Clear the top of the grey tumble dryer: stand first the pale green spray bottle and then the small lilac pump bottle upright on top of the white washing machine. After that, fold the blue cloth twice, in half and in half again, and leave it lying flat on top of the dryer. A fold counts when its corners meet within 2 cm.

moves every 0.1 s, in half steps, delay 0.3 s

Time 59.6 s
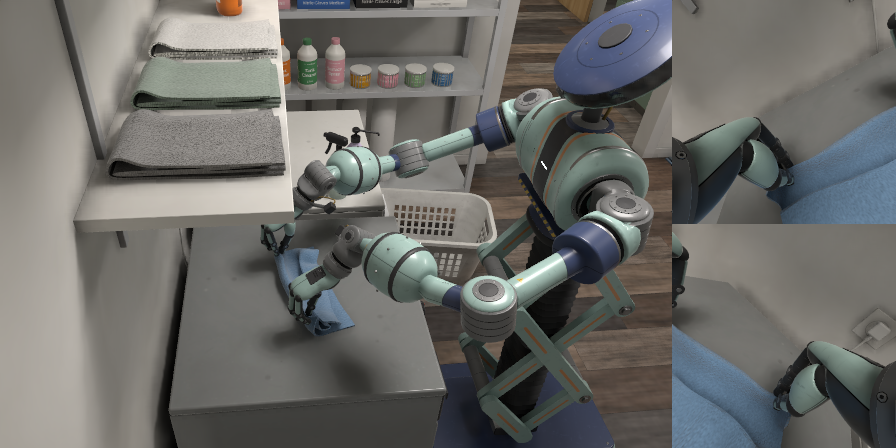C538 R468745531493600497407493463000t515536625i521549625m503548625r488547622e557715596 L486746480493600497593507537001t515463625i521446626m504447627r487453622e574689432

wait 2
R509490502500498500500 L512490501
R516480502 L520478503
R528464503500498500500 L534462505501498498500e497482500
R536454502501498498500e492480504 L544452508501496498500
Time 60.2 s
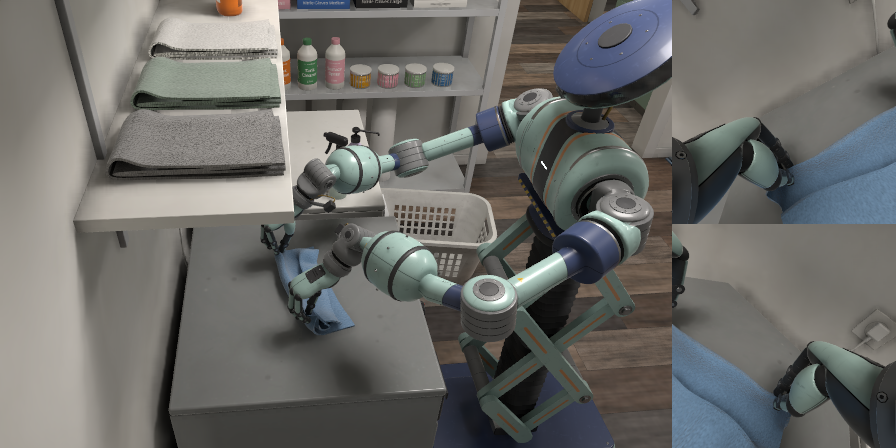C538 R469744531494600497407493463000t515536625i521550625m503548625r488547622e557714596 L486746480493600497593507537001t515463625i521446626m504447627r487453622e574688432

R540448502501496498500 L551448508501496498500
R542448504501496498500 L552450506500496497500
R545452503500496497500 L556454509501496496500
R548454503501496496500 L558456508501496496500
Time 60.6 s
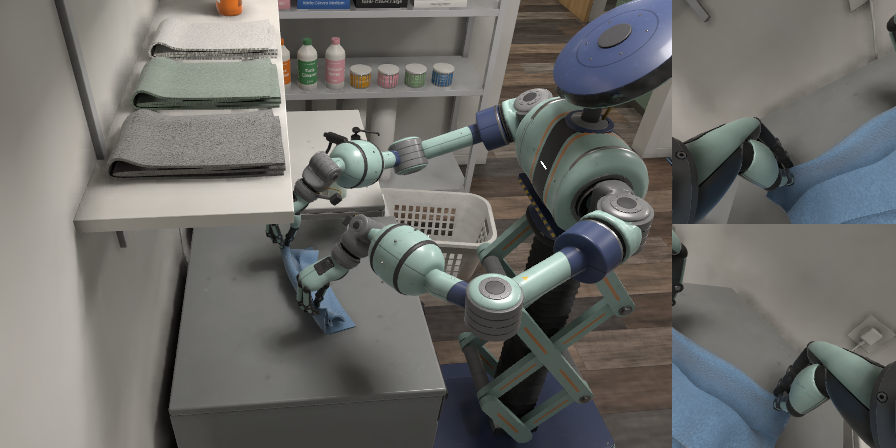C538 R473738532494600497408493462000t515536625i521550625m503548625r488547622e557714599 L492739481494600498592507539001t515463625i521446626m504447627r487453622e576684429

R552456504502496497500 L564460510500496497500
R558460503501494498500 L569464511500494497500
R561464505501494498500e499498502 L572470511e504488495
R564468505501494496500e498494509 L573472512501496496500e504486495
